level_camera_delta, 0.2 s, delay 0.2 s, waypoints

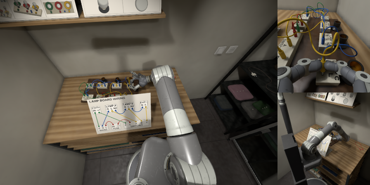R -82 807 659, -91 42 3, 2 -3 100, 3, tips 0 -15 157, 30 128 153, 0 11 160, -30 124 158. Base. Head 16 55. Camera 876, 0 82 57, 100 0 0

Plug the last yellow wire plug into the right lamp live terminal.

R509504501499501485497t500508495i500500500m500487492r500500500 B500500499 E500500
